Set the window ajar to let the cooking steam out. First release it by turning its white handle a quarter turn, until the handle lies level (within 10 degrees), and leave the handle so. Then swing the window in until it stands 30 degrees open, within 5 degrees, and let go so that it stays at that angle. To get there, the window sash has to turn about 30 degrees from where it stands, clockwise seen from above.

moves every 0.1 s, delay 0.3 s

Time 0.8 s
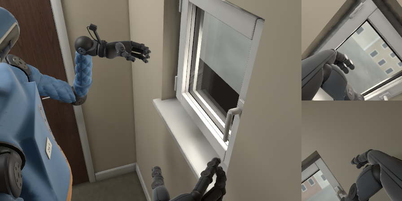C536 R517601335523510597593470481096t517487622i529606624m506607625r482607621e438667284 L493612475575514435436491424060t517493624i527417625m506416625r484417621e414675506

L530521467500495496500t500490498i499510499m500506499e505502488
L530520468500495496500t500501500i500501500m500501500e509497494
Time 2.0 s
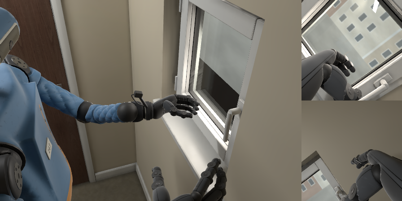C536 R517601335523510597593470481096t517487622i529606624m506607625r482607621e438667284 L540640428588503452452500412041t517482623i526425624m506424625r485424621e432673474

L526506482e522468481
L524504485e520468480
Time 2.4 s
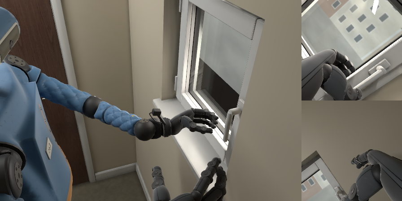C536 R517601335523510597593470481096t517487622i529606624m506607625r482607621e438667284 L552645418589501454454501411041t517482623i526425624m506424625r485424621e441663469

L515498493e501493467
L511498495e499494470
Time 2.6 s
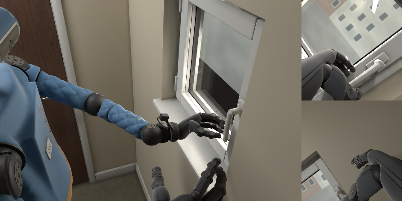C536 R517601335523510597593470481096t517487622i529606624m506607625r482607621e438667284 L559646414589501454454501411041t517482623i526425624m506424625r485424621e446654461

L505500498500500501500e499496480
L500501500
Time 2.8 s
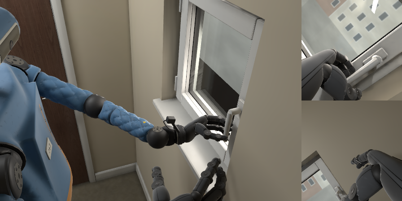C536 R517601335523510597593470481096t517487622i529606624m506607625r482607621e438667284 L563646412589500455455501411041t517482623i526425624m506424625r485424621e446653454

hold
hold
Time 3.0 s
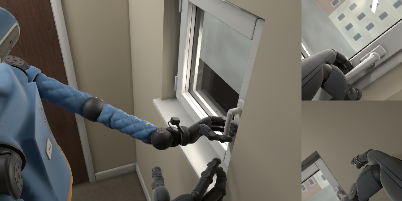C536 R517601335523510597593470481096t517487622i529606624m506607625r482607621e438667284 L565646410589501455455501411041t517482623i526425624m506425625r485424621e446653450

hold
Lm500498499
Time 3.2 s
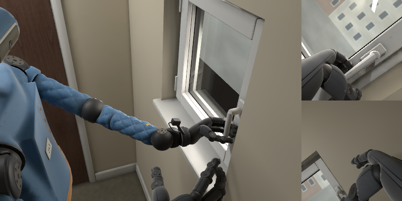C536 R517601335523510597593470481096t517487622i529606624m506607625r482607621e438667284 L565647410589501455455501411041t517482623i526425624m506425625r485424621e446653450

Lt500496500i500503500m500503500r500504500
Lt500495500i500504500m500505500r500505500
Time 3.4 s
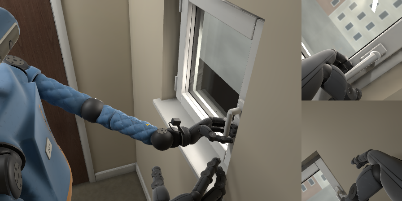C536 R517601335523510597593470481096t517487622i529606624m506607625r482607621e438667284 L565647411589501455455501411041t517482623i526425624m506425625r485424621e446652450

Li500504500m500504500r500505500
Lt500496500i500504500m500505500r500505500
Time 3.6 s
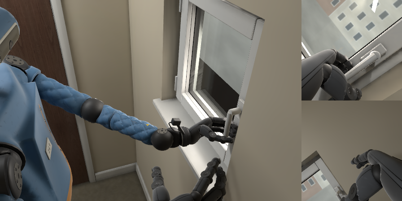C536 R517601335523510597593470481096t517487622i529606624m506607625r482607621e438667284 L565647411589501455455501411041t517482623i526425624m506425624r485424621e446652450

Lt500497500i500504500m500505500r500505500
Lt500497500i500504500r500505500
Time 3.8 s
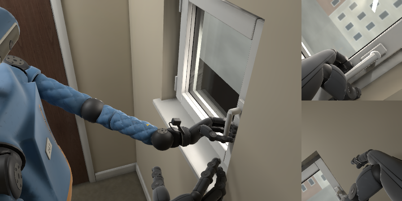C536 R517601335523510597593470481096t517487622i529606624m506607625r482607621e438667284 L565647411589501455455501411033t517478623i526428624m506429624r485428621e446652450

Lt500497500i500504500m500505500r500505500
Lt500496500i500504500m500505500r500505500
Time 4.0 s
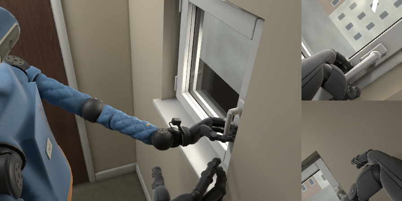C536 R517601335523510597593470481096t517487622i529606624m506607625r482607621e438667284 L565647411589501455455501411029t517477623i526430624m506432624r485431621e446652450

Lt500496500i500504500m500505500r500505500
Lt500496500i500504500m500505500r500505500
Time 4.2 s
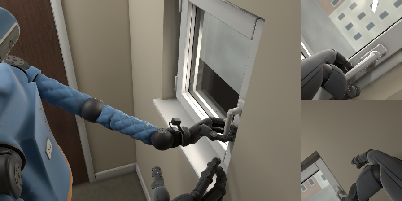C536 R517601335523510597593470481096t517487622i529606624m506607625r482607621e438667284 L565647411589501455455501411026t517475623i525432624m506434624r486434621e446652450

Lt500496500i500504500m500505500r500505500
Lt500496500i500504500m500505500r500505500
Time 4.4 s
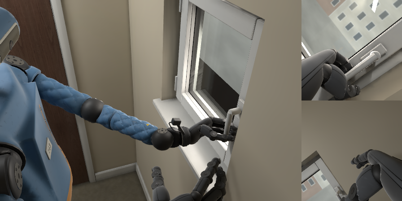C536 R517601335523510597593470481096t517487622i529606624m506607625r482607621e438667284 L565647411589501455455501411019t517473623i525435624m506438624r486437621e446652450

Lt500496500i500504500m500505500r500505500
Lt500496500i500504500m500505500r500506500
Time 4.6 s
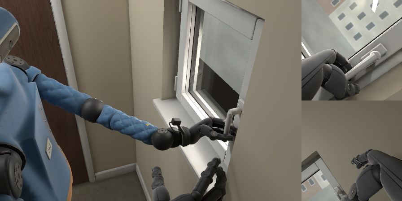C536 R517601335523510597593470481096t517487622i529606624m506607625r482607621e438667284 L565647411589501455455501411016t517471623i525437624m506440625r486440621e446652450

Lt500496500i500504500m500505500r500505500
Lt500496500i500505500r500501499
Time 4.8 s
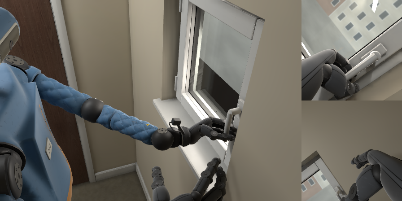C536 R517601335523510597593470481096t517487622i529606624m506607625r482607621e438667284 L565647411589501455455501411010t517468623i525440625m506444625r487443621e446652450

Lt500496500i500505500
Lt500496500i500501500
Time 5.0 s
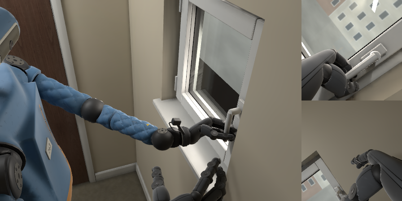C536 R517601335523510597593470481096t517487622i529606624m506607625r482607621e438667284 L565647411589501455455501411005t517466623i524442625m506447625r487446622e446652450

L497497501501500500500t500495500i500499500r500499500
L496497503504500501500t500495500
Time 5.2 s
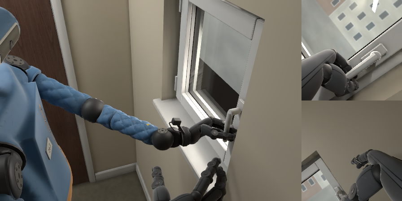C536 R517601335523510597593470481096t517487622i529606624m506607625r482607621e438667284 L565647411589501455455501411001t517463624i524444625m506449625r487446621e446652450

L495497506508500503500t500497499i500505499m500501500e504496512
L495497510512500504500t501487494i499511496m500504497r500501500e505494519
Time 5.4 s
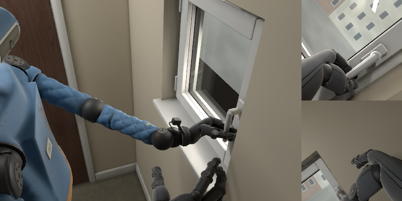C536 R517601335523510597593470481096t517487622i529606624m506607625r482607621e438667284 L565647411589501455455501411000t517461624i524443625m506449625r487446621e446652450

L494496513515499505500t503476488i499518493m500508496r500504498e506492521
R497498503 L493496516516499506500t504469484i499517492m500508495r500505498e506489524
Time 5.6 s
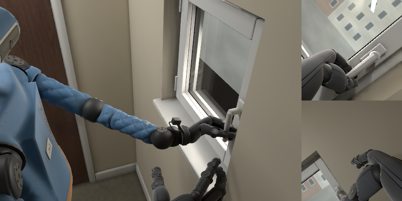C536 R517601335523510597593470481096t517487622i529606624m506607625r482607621e438667284 L565647411589506455454506411000t517460624i524443625m506449625r487445621e446652453

L491495520517499506500i499515494m500507497e507485527
L489493523517499505500t503471485m500505497e507480527
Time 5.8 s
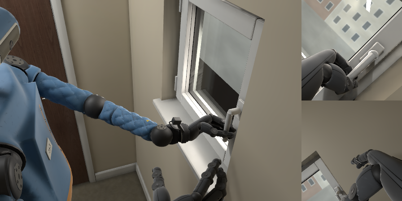C536 R517601335523510597593470481096t517487622i529606624m506607625r482607621e438667284 L565647412589512455454512412000t517461623i524446624m506450624r487445621e447652455

L490491523518499505500i499516493m500506497e506476524
R495497503 L491489523518499506500e507472520
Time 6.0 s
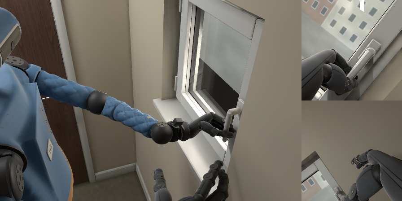C536 R518601334523510597593470481096t517487622i529606624m506607625r482607621e438667284 L565647413588521457453520414000t518460623i524448624m506452623r487446620e448649459

L491488521518499506500e505475517
L492486520518499505500e502481514
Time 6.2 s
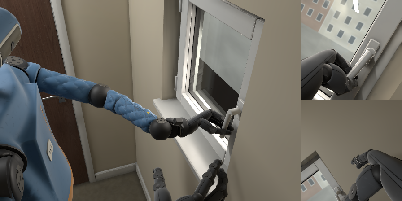C536 R517601335523510597593470481096t517487622i529606624m506607625r482607621e438667284 L564647416587530460452530417000t518460623i524447624m506452623r487446620e450645465

L492485520518499505500e502481512
R496498503 L492483519518499505500
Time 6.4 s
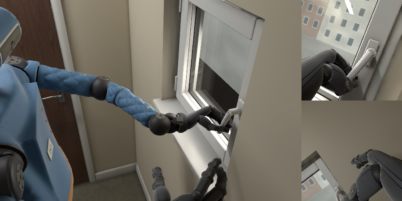C536 R517601335523510597593470481096t517487622i529606624m506607625r482607621e438667284 L563646419585541467450540423000t518461623i524448624m506452623r487446620e452638471

L492481518517499505500
L492480517517499505500
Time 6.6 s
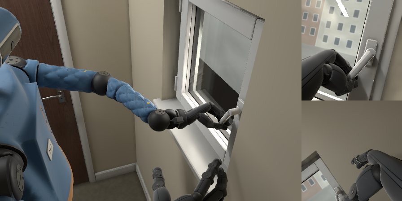C536 R517601335523510597593470481096t517487622i529606624m506607625r482607621e438667284 L562645421583547471449546428000t517461623i524448624m506453623r487447620e452636472

L493479515518500505500
L493478514518500505500
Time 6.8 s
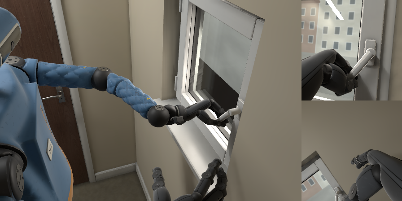C536 R517601335523510597593470481096t517487622i529606624m506607625r482607621e438668284 L561644424581556480446555436000t517461623i524448624m506453623r487447620e452631475

L493477512517499505500
L494476510517499505500
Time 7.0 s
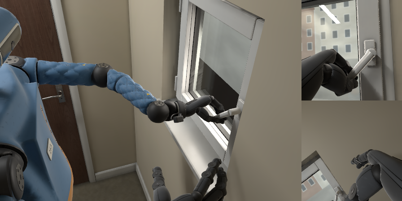C536 R517601335523510597593470481096t517487622i529606624m506607625r482607621e438668284 L561642426578561488443560444000t517461623i524449624m506453623r487447620e452628476

L495475509518500505500
L495475508518500505500
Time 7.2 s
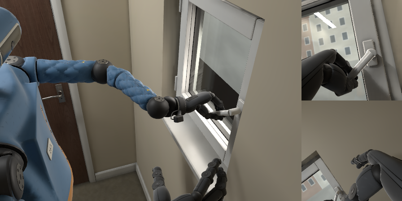C536 R517601335523510597593470481096t517487622i529606624m506607625r482607621e438668284 L560640428575566496441565452000t517461623i524449624m506453623r487447620e453624476

L494471506517500504500
L495471504517500504500
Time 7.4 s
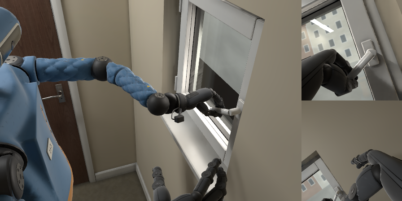C536 R517601335523510597593470481096t517487622i529606624m506607625r482607621e438668284 L560638430573569503438567458000t517461623i524449623m506453623r487447620e453623476

L495474502516500504500
L495479500513500504500m500505497
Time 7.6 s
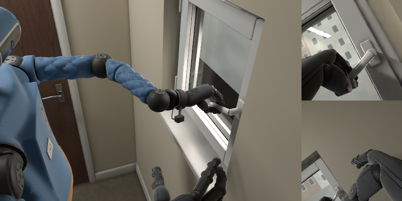C536 R517601335523510597593470481096t517487622i529606624m506607625r482607621e438668284 L559634431569571515435570470000t517461623i524449623m506453623r487447620e453617475

L496483499509500503500
L496487499505500501500
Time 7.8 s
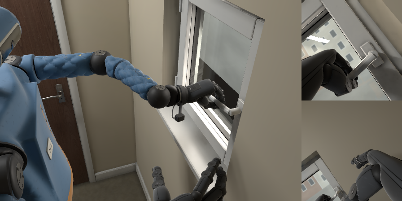C536 R517601335523510597593470481096t517487622i529606624m506607625r482607621e438668284 L559631432566571524432571479000t516461623i524449623m506453623r487447620e453614473

R497498501
hold
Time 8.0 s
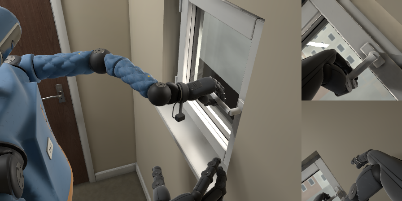C536 R517601335523510597593470481096t517487622i529606624m506607625r482607621e438668284 L559629433564571530431570484000t516461623i524449623m506453623r487447620e453612472

hold
L487491498498503499500
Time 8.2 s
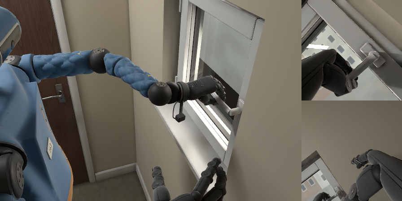C536 R517601335523510597593470481096t517487622i529606624m506607625r482607621e438668284 L559629433564570531430570485000t516461623i524450623m506454623r487448620e453612471

L476492496497506499500e497495521
L467493495496508499500e495497528
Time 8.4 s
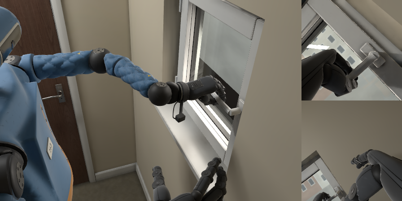C536 R517601335523510597593470481096t517487622i529606624m506607625r482607621e438668284 L559629433564570531430570485000t516461623i524450623m506454623r487448620e453612471

L460494495496509499500e493499531
L452495496496511499500e489498537
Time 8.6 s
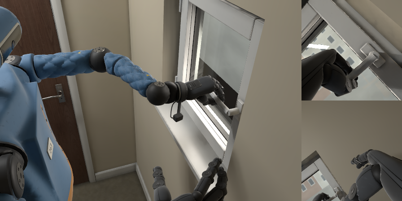C536 R518601335523510597594470481096t517487622i529606624m506607625r482607621e438668284 L556629432566570528430571486000t516461623i524449623m506454623r487448620e453612474

R497498500 L448495498496513500500e485498541
L447495501497514501500e483500540
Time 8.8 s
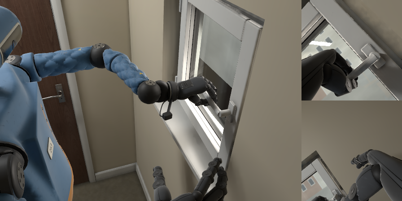C536 R517601335523510597593470481096t517487622i529606624m506607625r482607621e438668285 L547629430568570520430571490000t516461623i524449623m506453623r487448620e451612484

L449496504499514501500e481500538
L453496506500512501500e480499535
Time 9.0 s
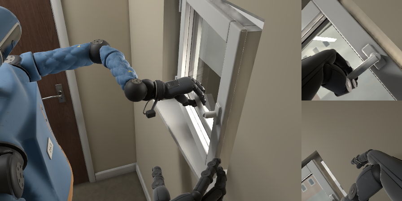C536 R517601335523510597593470481096t517487622i529606624m506607625r482607621e438668285 L539629429570570513430571493000t516461623i524449623m506453623r487448620e449611489

L457496508500511501500e480497529
L463495509499510501500t505471486e480498526
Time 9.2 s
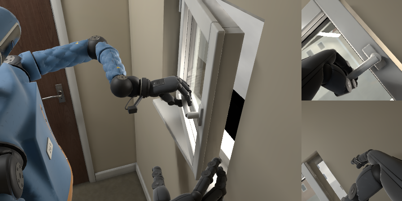C536 R517601335523510597593470481096t517487622i529606624m506607625r482607621e438667284 L526629429571570503430571502000t516461622i524449623m506453623r487448620e443612503

L468495510499508501500e481500523
L474496509500506500500e484499518
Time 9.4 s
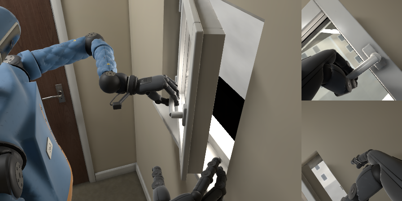C536 R517601335523510597593470481096t517487622i529606624m506607625r482607621e438668284 L517629430571570497430571508000t516461622i524449623m506453623r487448620e439611510

L480496508500505500500e486498515
L488496506e492499508
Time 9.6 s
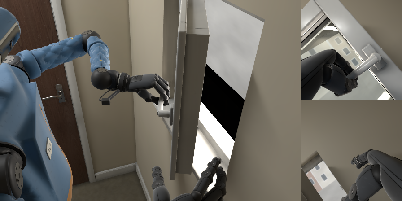C536 R517601335523510597593470481096t517487622i529606624m506607625r482607621e438667284 L511629431571570492430571512000t516461622i524449623m506454623r487448620e436612513

Le497497503
hold
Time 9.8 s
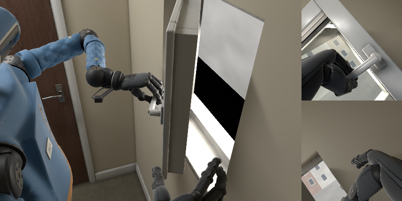C536 R517601335523510597593470481096t517487622i529606624m506607625r482607621e438667284 L506629433571570490432571515000t516461622i524449623m506454623r487448620e433612517

hold
L500499502t504477491i499511495m500503498
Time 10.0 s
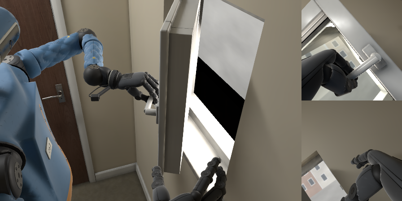C536 R517601335523510597593470481096t517487622i529606624m506607625r482607621e438667284 L504629433570570488432571516000t516461622i524449623m506454623r487448620e431612519

L499498502t501492497i500504498m500501499r500501500
L498497501t500501500i500499500m500499500r500499500
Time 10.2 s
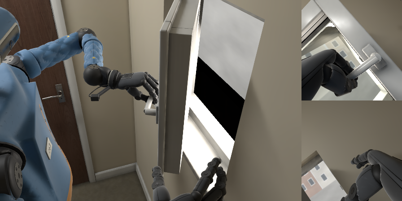C536 R517601335523510597593470481096t517487622i529606624m506607625r482607621e438667284 L504629433570570488432571516000t516461622i524450623m506454623r487448620e431612519

L497497501500500501500t500501500i500499500m500499500r500499500
L496497501t500501500i500498500m500498500r500498500
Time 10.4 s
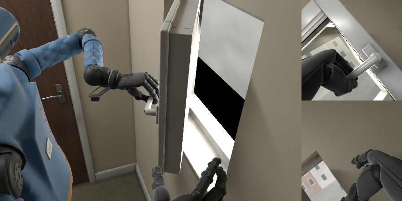C536 R517601335523510597593470481096t517487622i529606624m506607625r482607621e438667284 L504629433570570488432571516000t516461623i524449623m506453623r487448620e431612519

L495497500t500500499i500498500m500497500r500497500
L493494500t500504499i501494500m500492500r500495500
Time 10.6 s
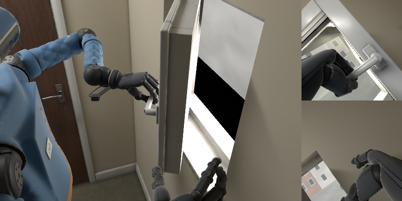C536 R517601335523510597593470481096t517487622i529606624m506607625r482607621e438667284 L505629433570570488432571516000t516463623i524449623m506453623r487447620e431612519

L490491501t501511500i501487501m500482501r499488501
L486487503t501517499i502482501m500476500r498482500
